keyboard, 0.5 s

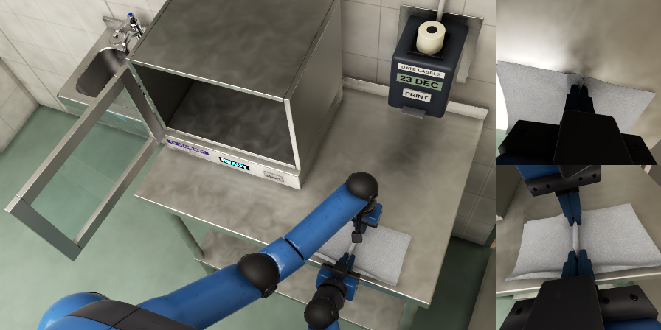R 38 1305 484, 34 55 76, 91 0 -41, 7. L 82 1310 579, 1 100 0, 91 0 -41, 4. Camera 1325, -15 84 52, 99 17 0

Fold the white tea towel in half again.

R> d10 r51 s4 k2 l5 x2 L> d8 r52 s4 k2 l5
